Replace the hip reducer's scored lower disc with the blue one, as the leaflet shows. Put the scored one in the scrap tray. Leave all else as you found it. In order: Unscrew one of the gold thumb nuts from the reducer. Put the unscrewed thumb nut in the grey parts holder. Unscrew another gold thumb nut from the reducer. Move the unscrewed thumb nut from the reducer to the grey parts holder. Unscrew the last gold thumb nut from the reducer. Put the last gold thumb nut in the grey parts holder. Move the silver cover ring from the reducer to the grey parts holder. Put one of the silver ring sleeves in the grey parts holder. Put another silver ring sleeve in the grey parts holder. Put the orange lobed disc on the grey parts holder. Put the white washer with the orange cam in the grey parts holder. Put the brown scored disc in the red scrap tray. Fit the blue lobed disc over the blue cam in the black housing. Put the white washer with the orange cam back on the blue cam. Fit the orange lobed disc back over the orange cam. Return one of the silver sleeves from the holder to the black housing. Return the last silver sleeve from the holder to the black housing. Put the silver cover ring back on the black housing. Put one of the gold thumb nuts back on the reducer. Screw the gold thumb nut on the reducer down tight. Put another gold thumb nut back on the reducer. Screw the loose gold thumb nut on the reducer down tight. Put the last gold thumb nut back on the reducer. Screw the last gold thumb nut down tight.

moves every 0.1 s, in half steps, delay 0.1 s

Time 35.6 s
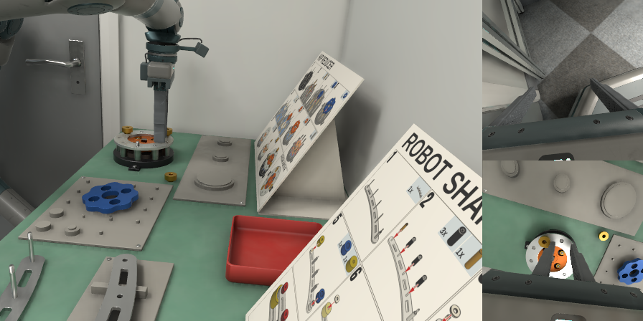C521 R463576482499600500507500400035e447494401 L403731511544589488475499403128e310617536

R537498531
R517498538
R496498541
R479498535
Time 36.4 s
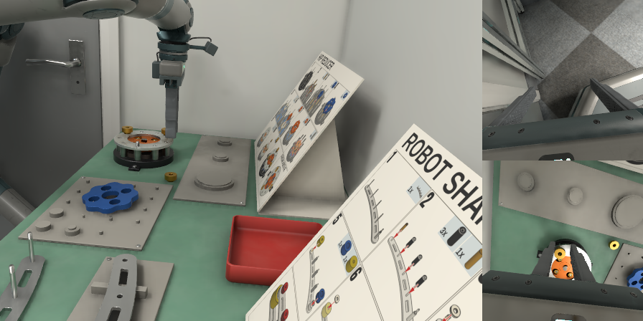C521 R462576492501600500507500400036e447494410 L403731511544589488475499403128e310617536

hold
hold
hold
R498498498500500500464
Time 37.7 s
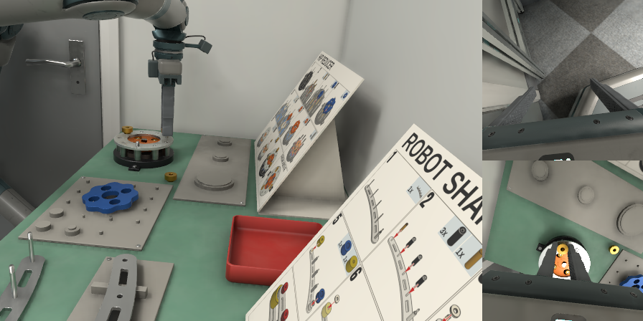C521 R461576493500600500529500404025e448495410 L403731511544589488475499403128e310617536

hold
hold
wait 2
R498490500
R498482500
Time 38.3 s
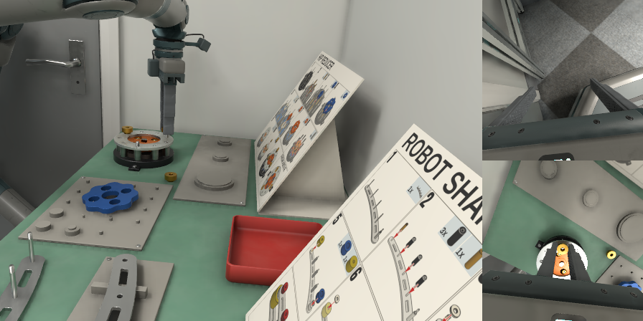C521 R461575493500600500535500406025e448495410 L403731511544589488475499403128e310617536

R498472498
R498468500500502500500
R503468510500512500500
R511474525500526500500
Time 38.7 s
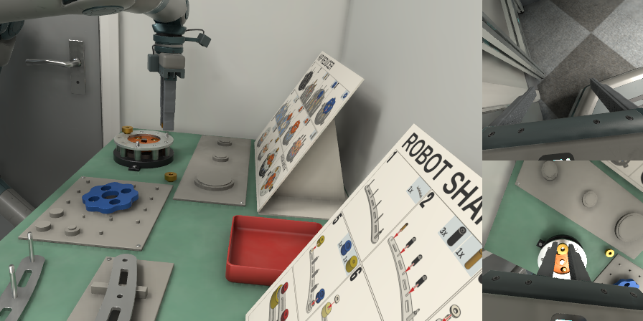C521 R461571493500600500534500406025e447492410 L403731511544589488475499403128e310617536

R523482551500542500500
R534490570502552500500
R534504570502552498500
R528520555502544498500
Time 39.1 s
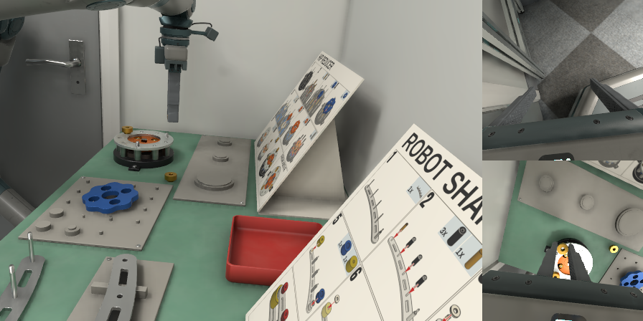C521 R466569501499600500512500401025e446492421 L403731511544589488475499403128e310617536

R516544530500530498500e498520541
R508562513
R500576502
R498578500
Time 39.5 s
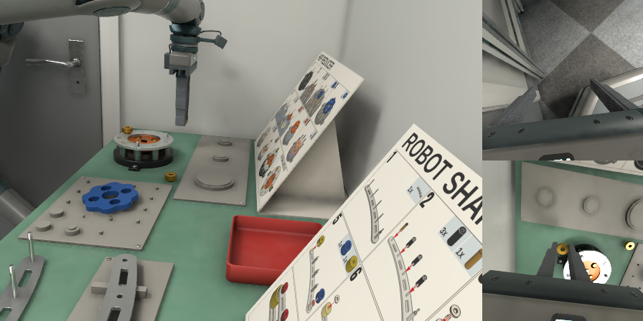C521 R469576507500600500495500400025e446496426 L403731511544589488475499403128e310617536

R498570500
R498556498
R498536498
R498520498
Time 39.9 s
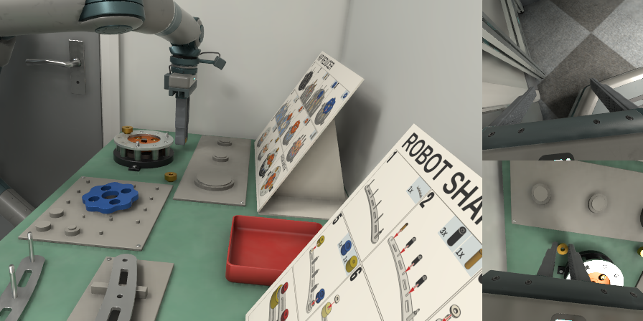C521 R469587507500600500495500400025e447503427 L403731511544589488475499403128e310617536

hold
R498504498502500500513
hold
hold
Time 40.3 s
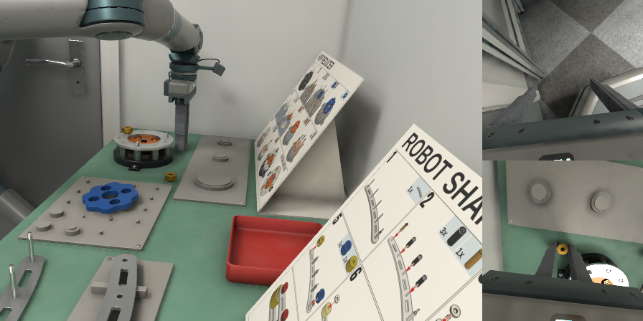C521 R469589507500600500495500400038e447503427 L403731511544589488475499403128e310617536

R498498498500500500500
hold
hold
R498484498
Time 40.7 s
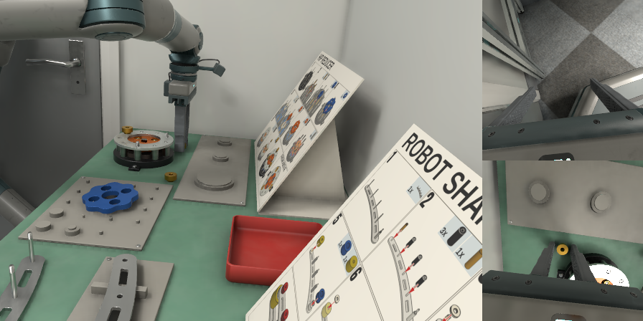C521 R468590507500600500495500400038e447504427 L403731511544589488475499403128e310617536

R498468498
R498446498
R498432498
R498416498
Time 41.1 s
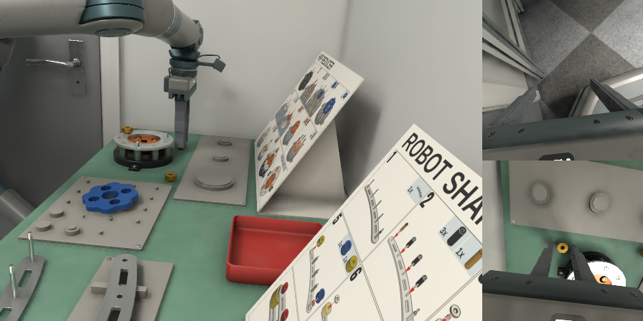C521 R468585507500600500495500400038e447500426 L403731511544589488475499403128e310617536

R497408496500502500500
R487416494500510500500
R474432487500522500500
R451456479500536500500
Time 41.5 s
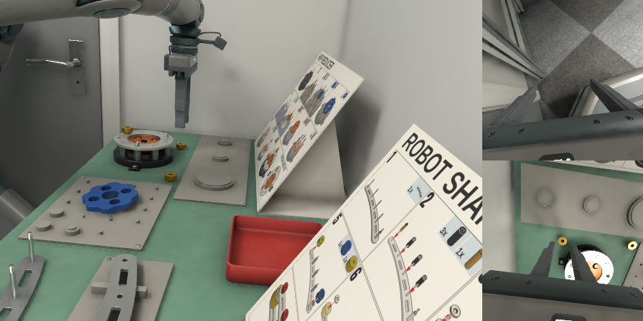C521 R468571507500600500492500400038e445492425 L403731511544589488475499403128e310617536

R429472469500546500500e493452463
R403488459500556500500e491450453
R384498451500562500500e489448451
R382508452500562502500e488454459
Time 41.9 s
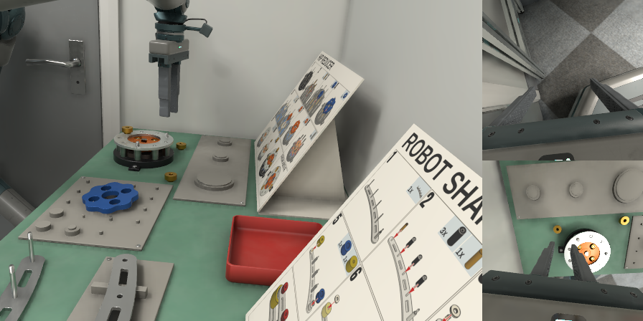C521 R456567502501600500467501406038e444484418 L403731511544589488475499403128e310617536

R395514456500560502500e489464467
R418520465500552502500
R442524474500542502500
R466526485500526502500
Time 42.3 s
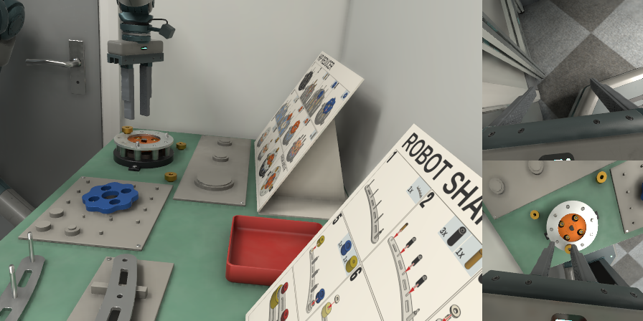C521 R440569495501600500438501421038e442478413 L403731511544589488475499403128e310617536

R483528492
R494528497
R496528499
R498524498
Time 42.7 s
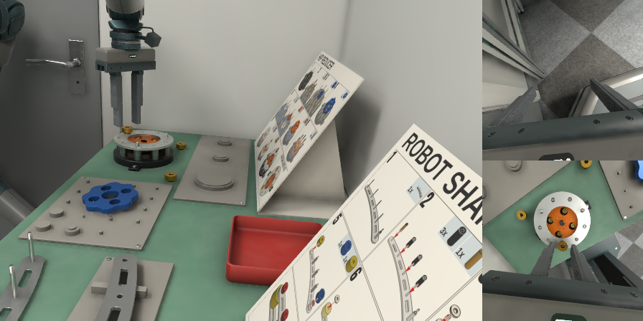C521 R438574494500600500432500427038e443480414 L403731511544589488475499403128e310617536

R498520498
R498512498
hold
hold
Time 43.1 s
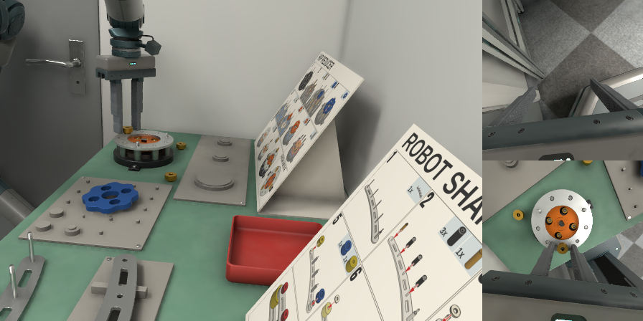C521 R438577494500600500432500427038e444482414 L403731511544589488475499403128e310617536

hold
R498498498500500500462
hold
hold
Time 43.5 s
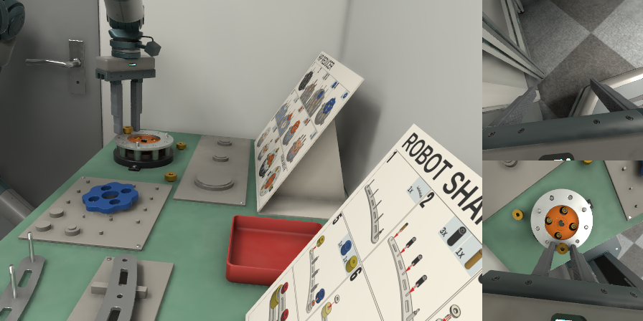C521 R438577494500600500432500427025e444482414 L403731511544589488475499403128e310617536

R498498498
R498498498500494500500
R498498498500456500500
R498498498500410500500e507522495
R498498498500374500500
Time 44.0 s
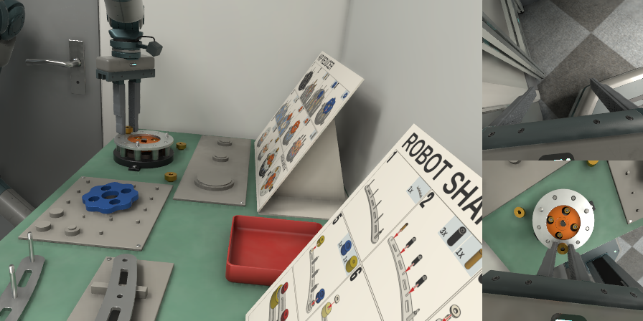C521 R438577494500600500447500415025e444484414 L403731511544589488475499403128e310618536

R498498498500368500500
R498498498500402500500
R498498498500444500500
hold
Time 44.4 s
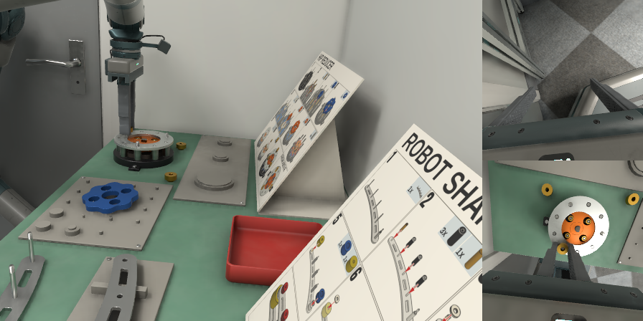C521 R437577494500600500504500400025e446488412 L403731511544589488475499403128e310618536

hold
hold
hold
R498498498500500500511
hold
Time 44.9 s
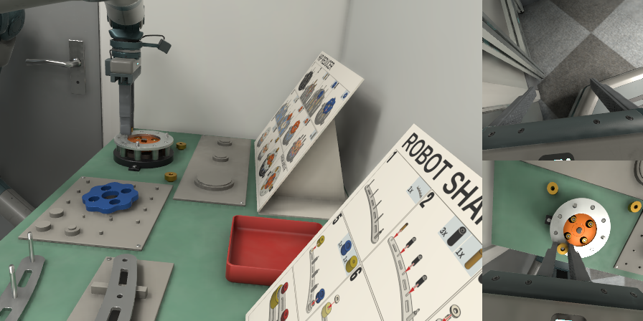C521 R437577494500600500507500400025e446488412 L403731511544589488475499403128e310618536

hold
hold
R493498495
R482498486
R473498478
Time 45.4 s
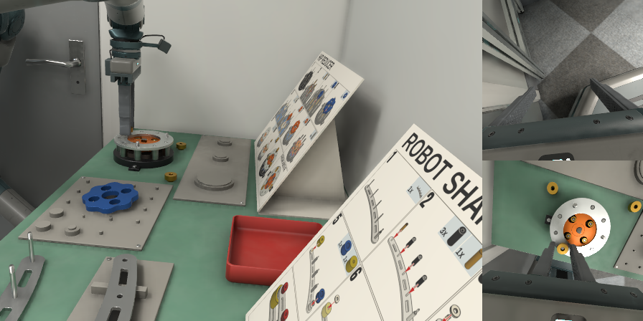C521 R437577494500600500507500400036e446488412 L403731511544589488475499403128e310618536

R468498470
R473498465
R482498458
R500498456e498490468
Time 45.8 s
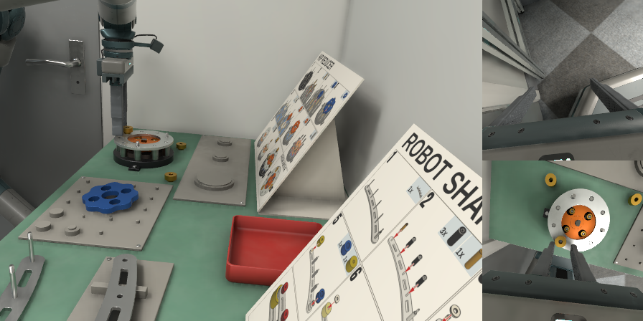C521 R432577491500600501508501400037e446487408 L403731512544589488475499403128e310618537

R519498459
R536498471
R556498484
R565498501
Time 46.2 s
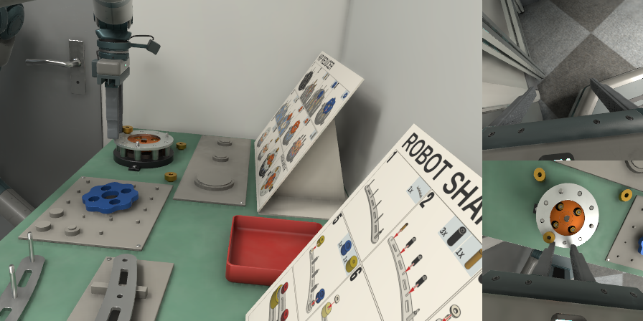C521 R434577484499600500508500400035e445487403 L403731511544589488475499403128e310617536

R558498522
R537498531
R517498538
R496498541
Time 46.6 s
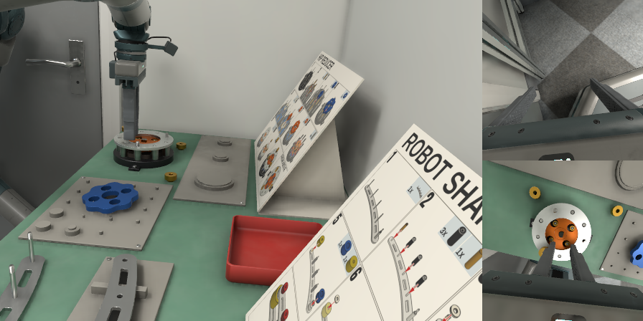C521 R444577486499600500507500400035e446489405 L404731511544589488475499403128e310617536

R479498539
R460498530
R438498517
R425498498
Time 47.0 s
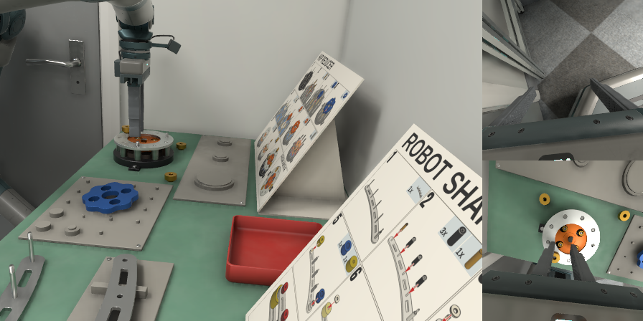C521 R442577492501600501506501400037e446488410 L404731511543589488475499403128e310617536

R436498476e497486490
R461498467
R480500458
R500500456
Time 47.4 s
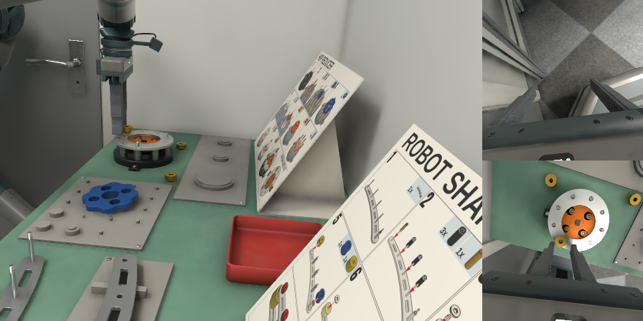C521 R432577491500600501508501400037e445486408 L403731511544589488475499403128e310617536

R519500459
R536498471
R554498484
R565498501
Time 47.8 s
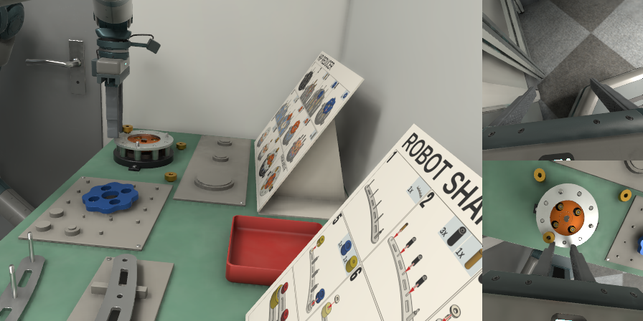C521 R434577484499600500508500400035e445487402 L403731511544589488475499403128e310617536

R555500521
R537498531
R518500540
R498500543
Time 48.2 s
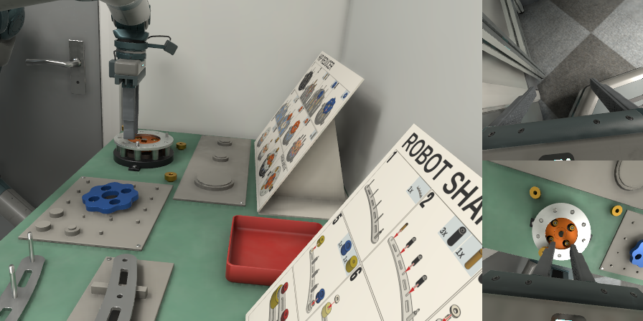C521 R443577486499600500507500400035e446488405 L404731511544589488475499403128e310617536

R479500539
R460500530
R436500517e495488525
R425500498e495486511
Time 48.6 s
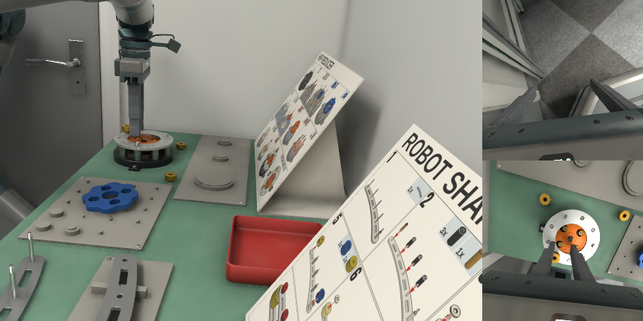C521 R442576492501600501506501400037e446488410 L404731511544589488475499403128e310617536

R438498476
R461498467
R480498458
R500498456
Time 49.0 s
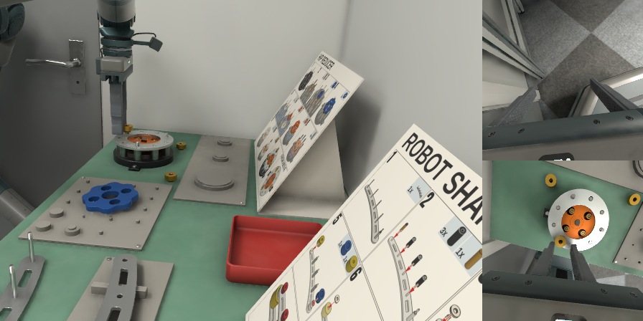C521 R432577491500600501508501400036e445486408 L403731511544589488475499403128e310617536

R519498459
R534498471
R554498484
R565498501
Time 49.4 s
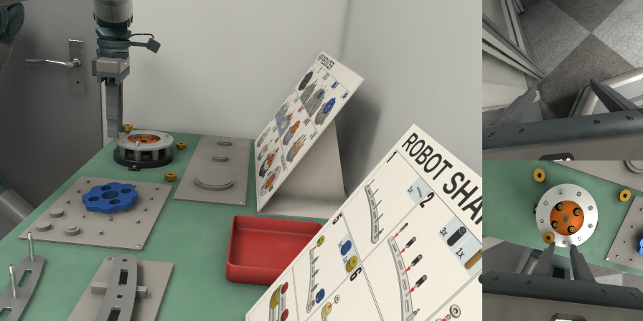C521 R434576484499600500508500400035e445487402 L403731511544589488475499403128e310617536

R557498520
R537498531
R515498538
R496498541
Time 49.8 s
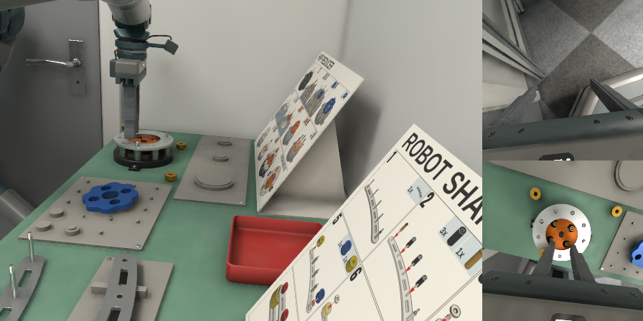C521 R444576486499600500507500400036e446488405 L404731511544589488475499403128e310617536

R479498535
R466498531
R455498526
R458498514
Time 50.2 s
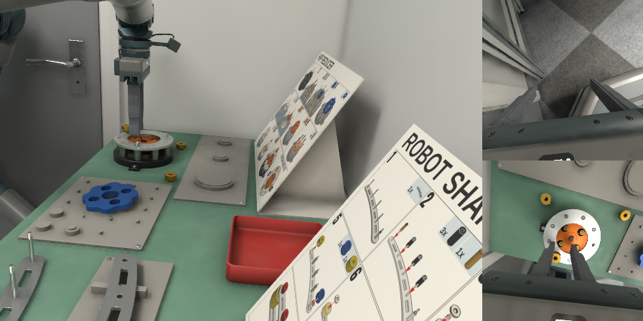C521 R442576493500600500507500400036e446488411 L404731511544589488475499403128e310617536

R475498508e498494512
hold
hold
hold
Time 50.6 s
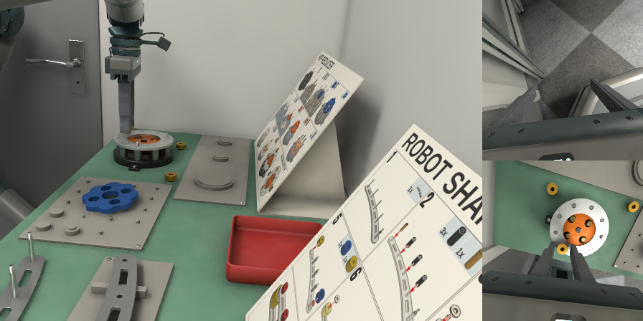C521 R437576494500600500507500400036e445487412 L403731511544589488475499403128e310617536

hold
R498498498500500500464
hold
hold
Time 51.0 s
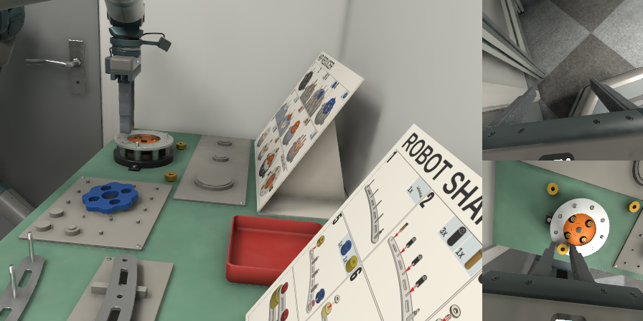C521 R437576494500600500507500400025e445487412 L403731511544589488475499403128e310617536

hold
R498498498500492500500
R498496498500476500500
R498494498500462500500
R498492498500454500500
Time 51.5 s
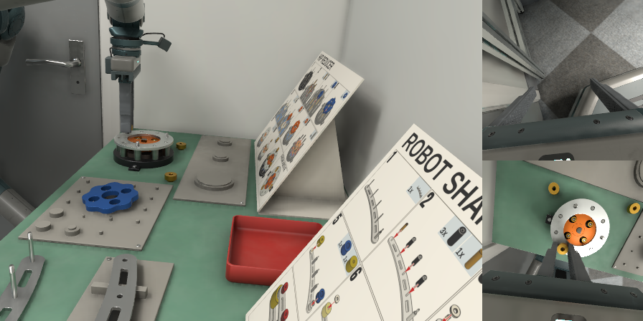C521 R437576494500600500514500401025e446488412 L403731511544589488475499403128e310617536

R498492498500460498500
hold
hold
R498498500500496500500
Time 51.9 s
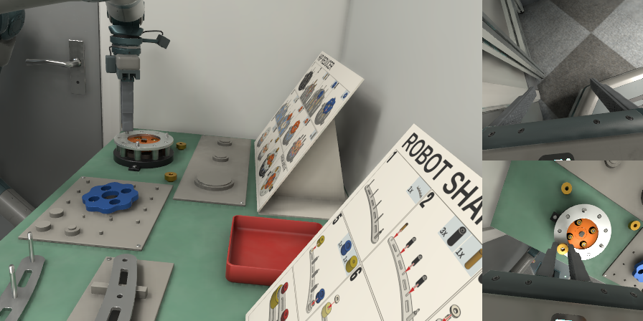C521 R437575494500600500534500406025e446489412 L403731511544589488475499403128e310617536

hold
hold
hold
R498488498
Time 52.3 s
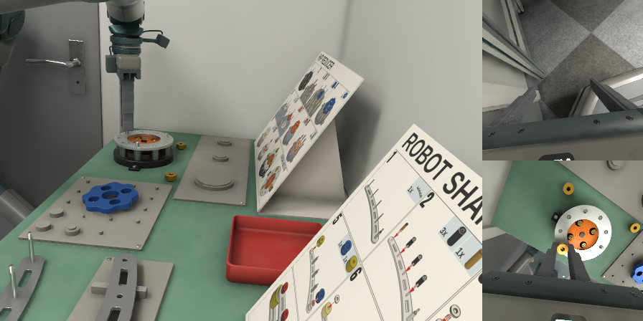C521 R438575494500600500535500406025e446489412 L403731511544589488475499403128e310617536

R498480500
R505476505500506500500
R512478516500512500500
R525482533500522500500
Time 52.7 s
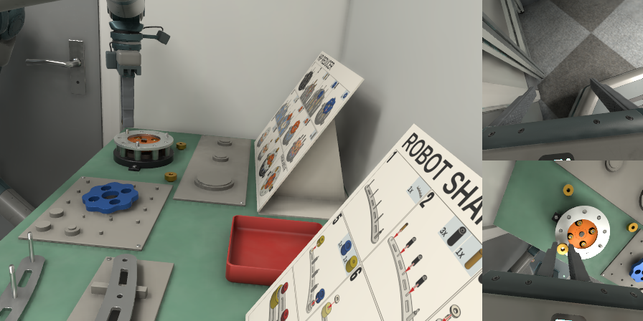C521 R438572495500600500532500405025e446487413 L403731511544589488475499403128e310617536

R535486550500528500500
R548492568500532500500e493502566
R558498581502536498500
R558510583502536498500
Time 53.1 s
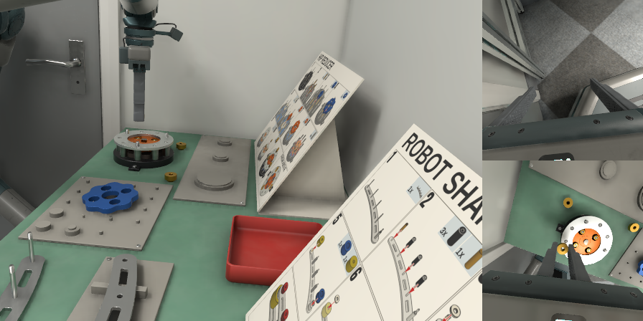C521 R445571505499600499516500401025e445488422 L403731511544589488475499403128e310618536

R553520574502534498500
R540536555502528498500
R528550539502524498500
R515562522
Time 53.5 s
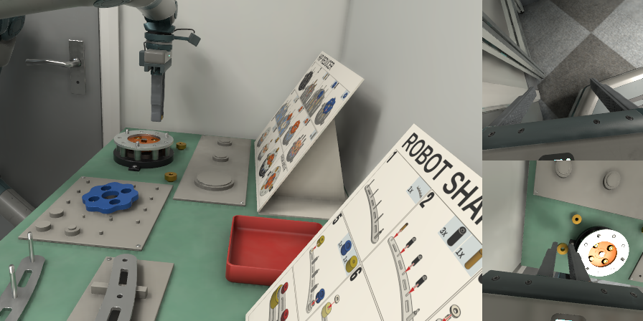C521 R453576515499600500499500400025e444493433 L403731511544589488475499403128e310618536

R507566509
R500562502
R500552498
R498536498
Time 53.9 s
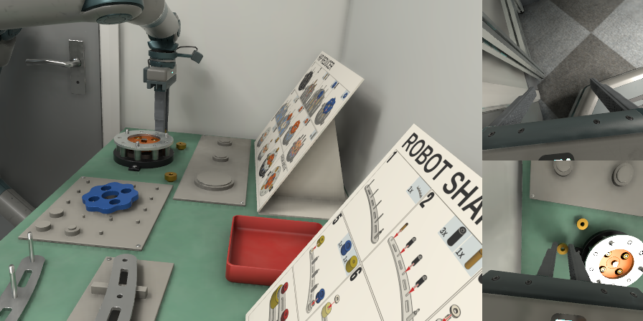C521 R454587517500600500495500400025e445499435 L403731511544589488475499403128e310618536

R498520498
R498510498
R498504498500500500514
hold
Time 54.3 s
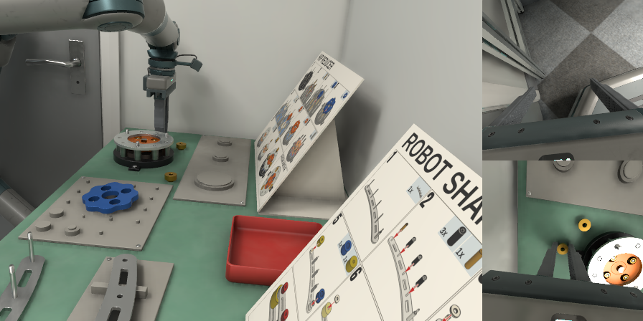C521 R454590517500600500495500400037e445501435 L403731511544589488475499403128e310618536

hold
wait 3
R498484498
R498468498
R498448498
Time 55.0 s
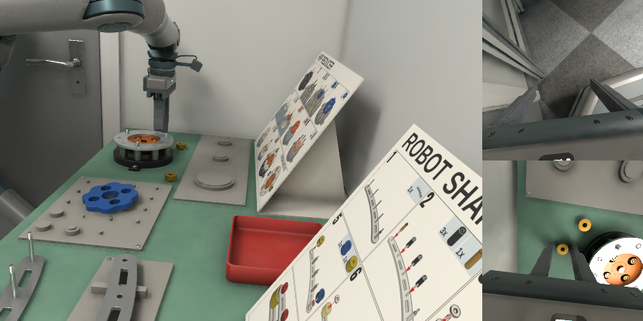C521 R454589517500600500495500400039e445500435 L403731511544589488475499403128e310618536

R497434496
R498426486e494452485
R496424472
R493436448
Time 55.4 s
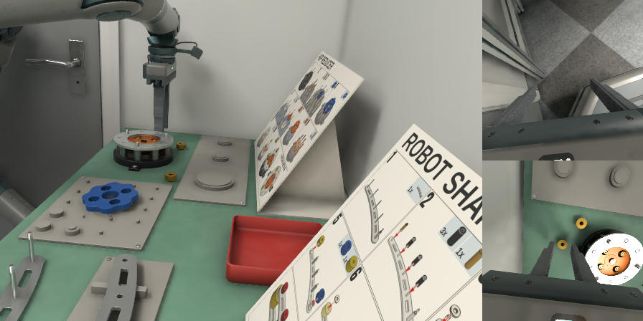C521 R454579516500600500495500400039e444493432 L403731511544589488475499403128e310617536

R488450427500500500504
R486466399
R483478379
R481488365
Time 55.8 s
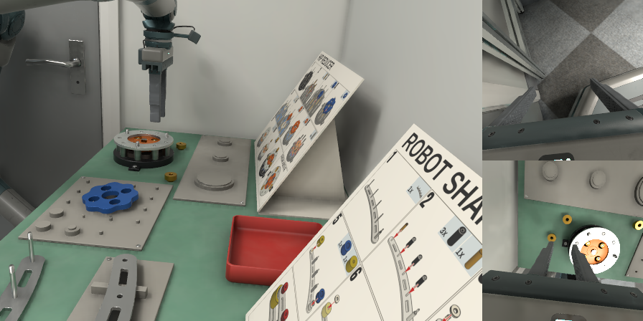C521 R452571504501600500495500400043e445487418 L403731511544589488475499403128e310617536

R479498362e498480369
R481506373e496490381
R481512392e494498398
R487516417e496506424
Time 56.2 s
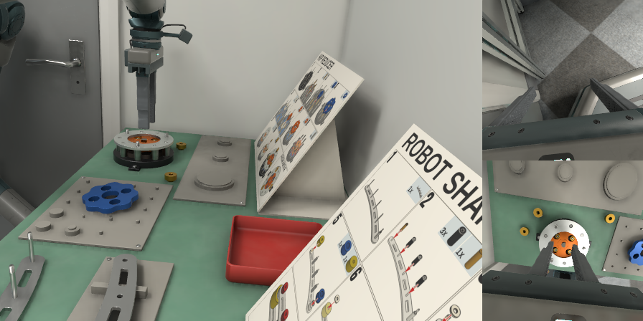C521 R450571483501600501495501400043e445484398 L403731511544589488475499403128e310617536

R490518441
R493522467
R496524484
R497526494
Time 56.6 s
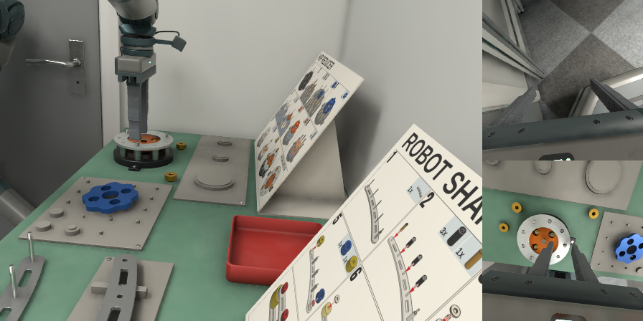C521 R448574474500600500495500400043e444486391 L403731511544589488475499403128e310617536

R498526498
R498522498
R498518498
hold
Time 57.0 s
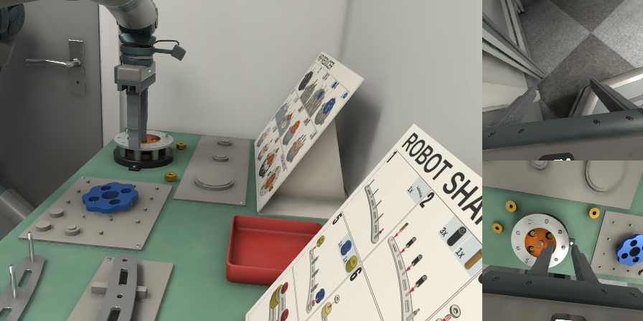C521 R448578473500600500495500400043e445489392 L403731511544589488475499403128e310617536

hold
R498500500
hold
hold
R498498500500500500460
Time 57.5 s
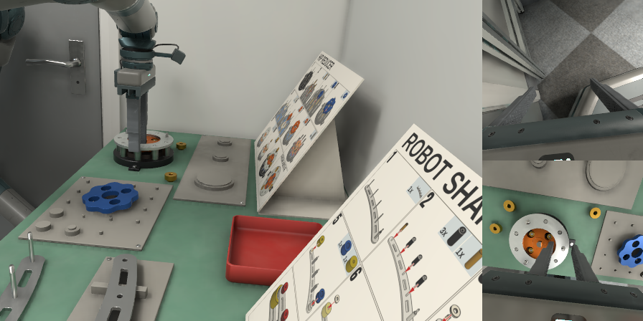C521 R448579473500600500495500400043e445489392 L403731511544589488475499403128e310617536

R498498498500500500460
R498498498500500500469
hold
R498494498
R498486498
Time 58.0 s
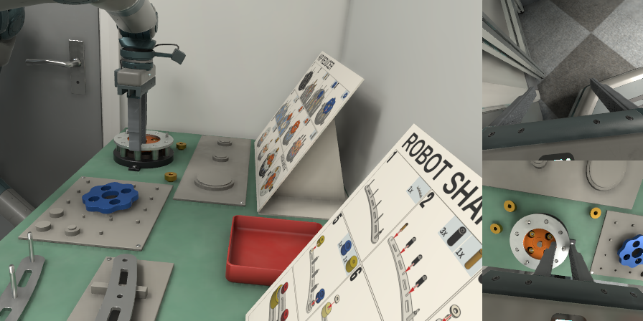C521 R448579473500600500495500400031e445489392 L403731511544589488475499403128e310617536

R498474498
R498462498
R504456499
R516458500
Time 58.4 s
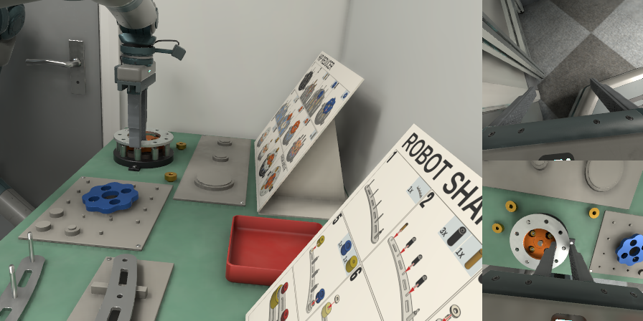C521 R448576473500600500495500400031e444487391 L403731511544589488475499403128e310617536

R536464501
R561474502e499496504
R587480504e504506512
R614488504e507516519
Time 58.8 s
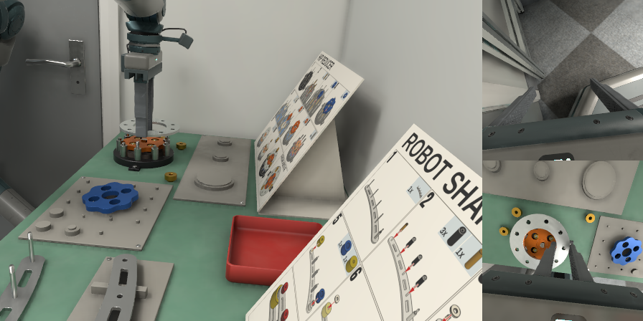C521 R455571474500600500495500400031e444486392 L403731511544589488475499403128e310617536

R630494504e512528529
R638502505e513534539
R634510504e514536544
R620520504
